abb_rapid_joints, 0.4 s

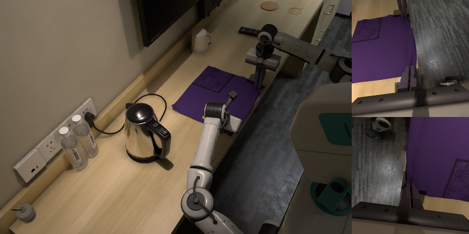R joints 105 73 -96 74 -88 99 -91, 450 -547 765, 0 0 -100, 100 3 0, 4. L joints 87 -14 -78 60 -90 70 -16, 449 -267 769, 1 -52 -85, -100 -2 0, 4. Torso joints 125. Camera 151 481 1739, 39 -53 -75, -84 -54 -5
T_ROB_R: MoveAbsJ [105.0,73.3,-96.4,74.4,-88.1,98.9,-90.6], vmax, fine, tool0;
T_ROB_R: g_MoveTo 4.0;
T_ROB_L: MoveAbsJ [87.3,-14.3,-77.7,60.3,-90.0,69.5,-16.2], vmax, fine, tool0;
T_ROB_L: g_MoveTo 4.3;
Set_torso [124.6];

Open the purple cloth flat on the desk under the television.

T_ROB_R: MoveAbsJ [105.1,72.7,-96.2,73.6,-88.1,99.1,-91.2], vmax, fine, tool0;
T_ROB_R: g_MoveTo 5.5;
T_ROB_L: MoveAbsJ [87.8,-14.5,-77.9,60.0,-90.4,69.6,-15.6], vmax, fine, tool0;
T_ROB_L: g_MoveTo 0.0;
